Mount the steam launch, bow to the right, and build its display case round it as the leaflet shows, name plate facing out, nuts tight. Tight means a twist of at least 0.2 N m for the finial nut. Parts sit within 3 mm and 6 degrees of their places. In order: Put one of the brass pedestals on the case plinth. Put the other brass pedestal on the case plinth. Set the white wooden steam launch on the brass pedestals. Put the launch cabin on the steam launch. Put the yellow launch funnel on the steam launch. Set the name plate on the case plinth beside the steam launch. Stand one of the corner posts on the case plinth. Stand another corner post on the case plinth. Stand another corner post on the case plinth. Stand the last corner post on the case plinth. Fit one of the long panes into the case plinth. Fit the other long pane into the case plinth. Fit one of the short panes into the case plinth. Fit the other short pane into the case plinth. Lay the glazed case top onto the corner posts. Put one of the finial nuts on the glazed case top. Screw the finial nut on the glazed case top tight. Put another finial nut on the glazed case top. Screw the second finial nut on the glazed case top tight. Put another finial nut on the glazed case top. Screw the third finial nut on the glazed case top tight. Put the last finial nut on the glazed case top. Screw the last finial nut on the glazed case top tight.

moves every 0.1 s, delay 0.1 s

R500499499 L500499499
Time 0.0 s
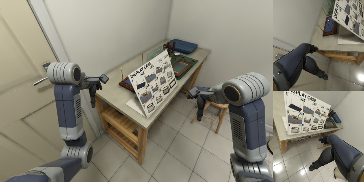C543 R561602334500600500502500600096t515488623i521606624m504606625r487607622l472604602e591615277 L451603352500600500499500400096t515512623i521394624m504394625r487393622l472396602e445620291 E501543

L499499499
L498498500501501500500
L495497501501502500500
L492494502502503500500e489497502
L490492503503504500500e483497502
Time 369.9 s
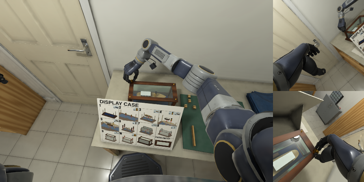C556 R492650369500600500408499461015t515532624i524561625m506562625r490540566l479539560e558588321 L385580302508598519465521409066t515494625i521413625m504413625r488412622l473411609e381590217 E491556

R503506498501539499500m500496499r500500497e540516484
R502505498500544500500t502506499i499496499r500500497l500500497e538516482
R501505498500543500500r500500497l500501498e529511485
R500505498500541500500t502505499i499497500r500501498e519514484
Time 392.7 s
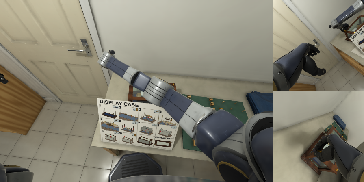C556 R490653371500600501598499519003t520539623i523555623m506560623r490541561l478540555e520594311 L385580302508598519465521409066t515494625i521413625m504413625r488412622l473411609e381590217 E491556

R501494492499495500500t497508497i499499500m500492498r500500499l501501499
R501489493500496500500t495494501i500502500m500499499r500499503l501500502
R500488495500487500500t495481505i501507501m500508501r500500502l500499502e516505502
R500493496500469500500t497478505i501509501m500510501r500499506l500499505e532516500
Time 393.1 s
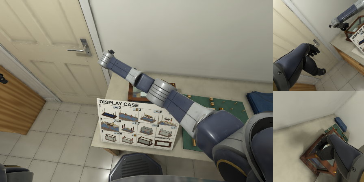C556 R491650369500600500597500526000t518549619i523558624m507557624r490541560l479541554e524597311 L385580302508598519465521409066t515494625i521413625m504413625r488412622l473411609e381590217 E491556

R501500496499458500500t497493503i500502501m500501501r500499505l500499504e542522496
R501502498499454500500t500512497i499493499m499492498r500499502l501500502e545521494
R501504499500461500500t502527491i498486496m499485495r500500497l501500498
R502507499500481500500t503534484i498485494m499485493r500500497
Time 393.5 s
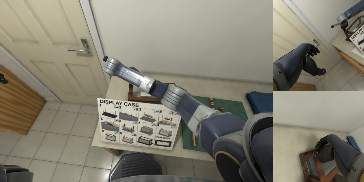C556 R490649369500600500566500575012t516534624i523562625m506560624r490540565l479539559e541605310 L385580302508598520465521409066t515494625i521413625m504413625r488412622l473411609e381590218 E491556

R504510500500497500500t500526488i499491497m500490496r500500497l500500498
R504512499500504500500t498515493i499494498m500493498r500500497l500500498
R502513496499508500500t498508496i499492497m500498500l501501498
R500514494499511500500t498502499i499493498m500502503r500500497l501501498
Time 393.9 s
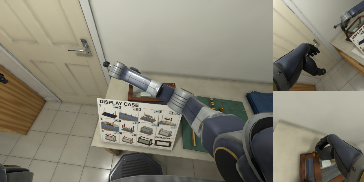C556 R490651370500600501553499585000t520551618i523559624m506550619r490540562l479539556e545608309 L385580302508598519465521409066t515494625i521413625m504413625r488412622l473411609e381590218 E491556

R500514494499516500500t497498501i500495499m500505505l500501498
R500514494498523501500t497494503i500497500m500507507r500501497l500500498
R500514494498529501500t497492504i500498500m501508508l500500498
R499514494498531500500t497491504i499499500m501508508r499501499l500501499
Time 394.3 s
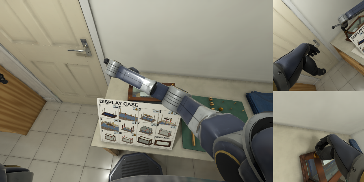C556 R490652371500600501572499569000t519550619i524559625m505548617r491540558l479541553e538605310 L385580302508598520465521409066t515494625i521413625m504413625r488412622l473411609e381590218 E491556

R499514494499531500500t497490504m501509508r499501501l500501500
R498514494499532501500t496489504i500499500r500501502l500500502
R498514494499526501500t496489504i500500499m501509508r500500503l500499503
R497514493499513501500r500499503
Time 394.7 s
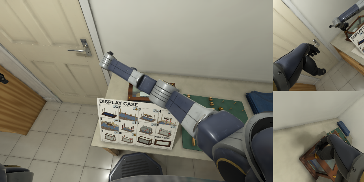C556 R491652372501600501596499529000t519549620i523560625m506549617r490542558l478541553e523597312 L384580303508598520465521409066t515494625i521413625m504413625r488412622l473411609e380590219 E491556

Rt497489503r500499503l501499503
Rr500500503
Ri500500501m501509508
R495511493499500501500t496494502i500499500m501508507r500500501
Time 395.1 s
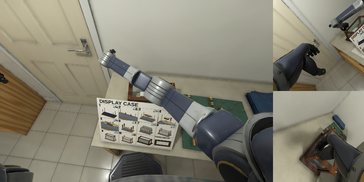C556 R491652371501600501598499519000t520546621i523560624m506549617r490541562l479540556e520594312 L384580303508598520465521409066t515494625i521413625m504413625r488412622l473411609e380590218 E491556

R495505493499497501500t496500500i500496499m500506507r500500498l500501498
R496499493500495501500t496499500i500497499m500504505l500500498
R497495493500495500500t495492502i500502500m500508506r500500501l500500501e508503501
R499494494500497500500t495485503i500507501m501512505
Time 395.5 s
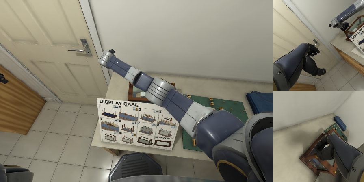C556 R491651371500600500597500523000t520545621i523558624m506552620r490541562l479540556e522596312 L385580303508598519465521409066t515494625i521413625m504413625r488412622l473411609e381590218 E491556

R501495495t495484502i500508501m500511503r500501503
Rt498488501m500509501r500500502l500500502
Rm500504500r500500502
Rt500498500m500501500
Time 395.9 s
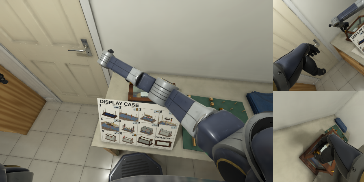C556 R491649369500600500596500527020t515530624i523565625m506565625r490541564l479540557e525596312 L385580302508598520465521409066t515494625i521413625m504413625r488412622l473411609e381590217 E491556

Rr500499501l500499501
Rr500499501
R501500498
hold
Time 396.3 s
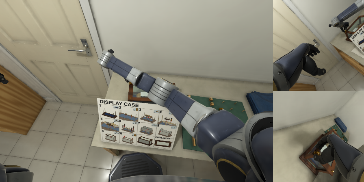C556 R491649369500600500596500527025t515527624i523566625m506567625r490540566l478539559e525596312 L385580302508598519465521409066t515494625i521413625m504413625r488412622l473411609e381590217 E491556

hold
hold
R501499496500482500500
R499498494500464500500t500501500i500499500m500498500
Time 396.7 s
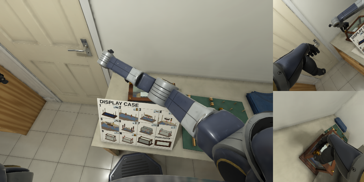C556 R490649369500600500595500530025t515526624i523566625m506567625r490540566l478539559e525596312 L385580302508598519465521409066t515494625i521413625m504413625r488412622l473411609e381590217 E491556

R500500494500456500500t500504500i500495500m500495500
R501501496500454500500e545519494
R501505497500467500500t500504500i500495500m500495500
R501508498500486500500t500503500i500497500m500496500
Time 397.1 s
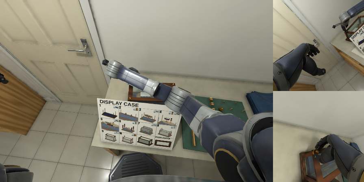C556 R490649367500600500562500578018t515529624i523562625m506563625r490540566l478539559e543607310 L385580302508598520465521409066t515494625i521413625m504413625r488412622l473411609e381590218 E491556

R500509499500499500500t500503500
R500511498499505500500t501506499i500497499m500497499
R501513498499509500500t501507498r500500498l501500499
R501513499500511501500t502508498m500495498l501501498
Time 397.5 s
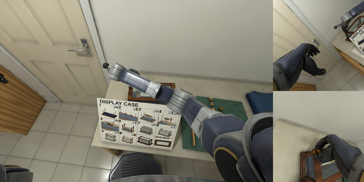C556 R490652368501600500556499583016t514531624i524561626m506562626r490540566l478539559e545608309 L385580302508598520465521409066t515494625i521413625m504413625r488412622l473411609e381590218 E491556

R501512499500518501500t501508498i499495499m500494498r500500497
R503511499499526500500t501508498i499496499r500501498l500501498
R503510498498531500500t501508498i499496499m500494499r500501498l500500498
R503510497498532500500t501510498
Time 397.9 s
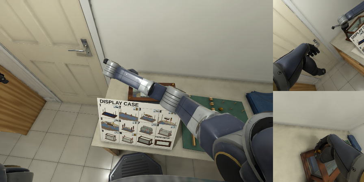C556 R489653369500600501578500563009t515534623i524556624m506561624r490541563l479540557e537606310 L385580303508598520465521409066t515494625i521413625m504413625r488412622l473411609e381590218 E491556

R503510497499532500500t501510497i499498499m500493498r500500499
R503510496499532500500t501511497i499498499r499500499l500500499
R503509496499523500500t501513496i499498499m499491498r499500498
R503509495499510500500t500513496i499498499l501501499
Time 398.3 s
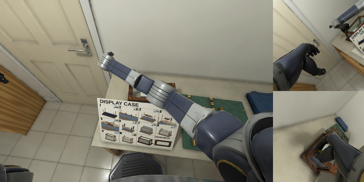C556 R490653369500600501597500523005t518537623i523553623m507561623r490541561l478540555e523598311 L385580303508598520465521409066t515494625i521413625m504413625r488412622l473411609e381590218 E491556

R502508493t499511496i499498500m499491499r500501499
Rt499512495i500498499r500501499l501501499
Rt498513495i499497499m500490498
R502507493t498514495i499497499m500489497r500500498l500500499
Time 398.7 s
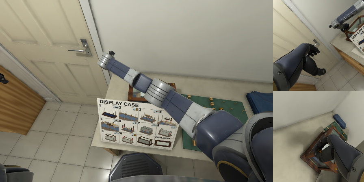C556 R490653369500600502598500519001t519539622i523552623m506560624r490542560l478541554e521596311 L385580302508598520465521409066t515494625i521413625m504413625r488412622l473411609e381590218 E491556

R502502494498498499500t497513495i499497499r500501498l500500498
R502496494498496499500t497511495i500498499
R503491493499496500500t495503499i500503500m499493497r500500502l501499501
R503489493499491500500t494491503i501510502m500501499r500497504l500499502e513504503
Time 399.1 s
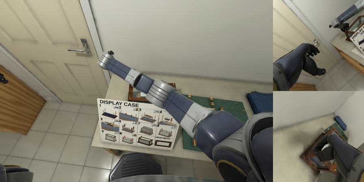C556 R490652368500600500597500524000t521542621i523552623m507561626r490543558l478541552e523597310 L385580302508598519465521409066t515494625i521413625m504413625r488412622l473411609e382590217 E491556

R502490495500474499500t494486503i501514502m500506500r500499504l500499506e527511502
R502496496500459499500t495495502i501505502m500501501r500499506l500499506
R502501497499453500500t499505499i500496500m500496499r500500504l501500503
R501504499499458500500t501519495i499489498m500489497r500500501l501500499
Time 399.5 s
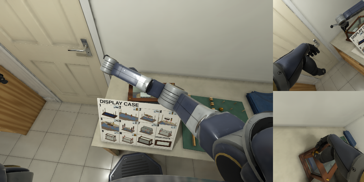C556 R490649367500600500576500566016t516532624i524563625m506562625r490540564l478539559e535603311 L385580302508598520465521409066t515494625i521413625m504413625r488412622l473411609e381590218 E491556

R501507499500476500500t502529489i498486495m499487494r500500497l501500497
R503510500500494500500t501526490
R504513501500504500500t499514495i499499500m500495498r500500497l501500497
R505516502500508500500t498505498i500505502m501499500r500500497
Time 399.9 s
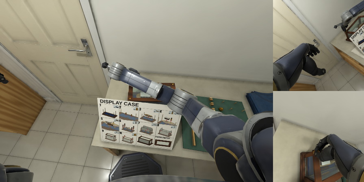C556 R489650367500600501552500585000t518539623i523550622m505557623r490540562l479539556e546608309 L385580303508598520465521409066t515494625i521413625m504413625r488412622l473411609e381590219 E491556

R505519502499511500500t498502499i501506502m501500500l500500498
R505521502498515499500t498502500m500500501r500501497l500500498
R505521502498523499500t499505499m500498500l500501498e478493502
R506521502498529499500t501511497i499498499m500495499e473490503
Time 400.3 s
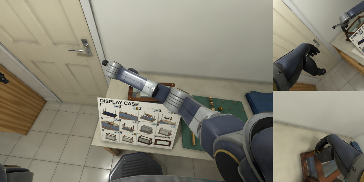C556 R489650369499600502566499575005t515538622i523556624m506559624r490541559l479539553e541607311 L385580303508598520465521409066t515494625i521413625m504413625r488412622l473411609e381591220 E491556

R506521501498532499500t503518493i499493497m499491497r499501499l500501499
R506521501499533499500t504519493r499501499l500501499
R506521501499532500500t504520493r500501498
R507520500499528500500t505520493m500490497l500501499
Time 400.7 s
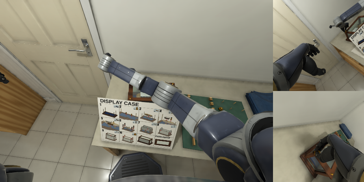C556 R489650370500600501593500538002t512538622i522550621m505560623r490542557l479541552e529600313 L385580303508598520465521409066t515494625i521413625m504413625r488412622l473411609e381590220 E491556

R506520499499517500500r500501499
Rt506519493
Rt506517494i500501501m500491498
hold
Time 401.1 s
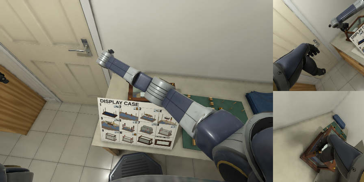C556 R489650370499600501598500520002t511538622i522550621m506560623r490543556l478542551e521595313 L385580303508598520465521409066t515494625i521413625m504413625r488412622l473411609e381590220 E491556

R505518498499501499500t506515495i500502501m500492499
R505513498499498499500t505514496
R505506498499496500500t503509497m500495499
R505501498499496500500t500503500i500499500m500499500
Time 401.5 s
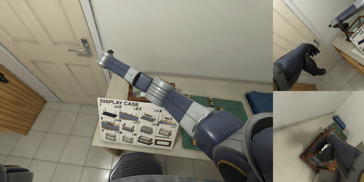C556 R489650369500600501598500522003t512538623i522552622m506559623r490543556l478542551e522595313 L385580303508598520465521409066t515494625i521413625m504413625r488412622l473411609e381590219 E491556

R504497498500491499500t498500500i500500499m500502500
R503496497501474499500t498499499i500502500m500503500
R503497496501459500500t502499501i501508503m500501502r500498507l501498506e542522497
R503500495500453500500m500499502e548520496
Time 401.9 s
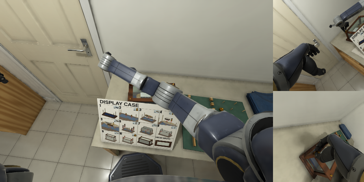C556 R490649367500600500586500551008t514534624i522553622m506561624r490542556l478542551e530601310 L385580302508598519465521409066t515494625i521413625m504413625r488412622l473411609e382590217 E491556

R502503496500458500500e541516494
R502508497500477500500r500500502
R502510500t498503499r500500502l500500502
R501511501500503500500t498504499r500500502
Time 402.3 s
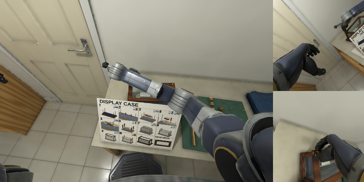C556 R489650367500600500553500585013t517532625i523559625m506560625r490541563l479540557e546608309 L385580302508598520465521409066t515494625i521413625m504413625r488412622l473411609e381590218 E491556

R502514500499507500500t498504499r500500502l500500502
R504516500499510499500t499504499
R504518501499515499500t500505499l500499501
R503512501499523500500i500499500
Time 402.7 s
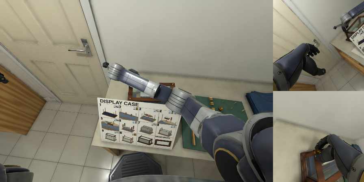C556 R489652368500600501561500579015t514531625i523559625m506561625r490541566l478540559e544608310 L385580303508598520465521409066t515494625i521413625m504413625r488412622l473411609e381590219 E491556

R504511499499529500500t502511497i500497499m500496499r500500499l501500499
R504512499500531499500t502516496i499495499m500494498r500500497l501500497
R504511499500532499500t503521494i499493498m500491497
R505510498500532500500t501521492i499493497m499490496r500500497l501500497
